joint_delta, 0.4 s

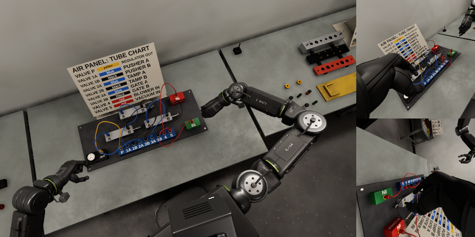R joints 88 89 -104 108 -49 54 62, 424 -333 211, 46 15 -88, -28 96 1, 14, tips 13 21 104, 13 58 105, 6 37 62, -9 34 55, -18 33 50. L joints 74 76 -57 117 112 -67 13, 431 216 380, -24 -34 -91, -82 58 0, 13, tips 13 -21 104, 13 -58 105, 5 -36 63, -8 -34 55, -18 -33 51. Torso joints 848. Base. Camera 157 -1 1220, 29 -19 -94, -56 -83 -1

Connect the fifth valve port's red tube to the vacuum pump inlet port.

R529497538487475577582500i500500501m500500500l500500500 L500500500501500500500501t500500500i500500500m500500500r500500499l501501499 B500500500
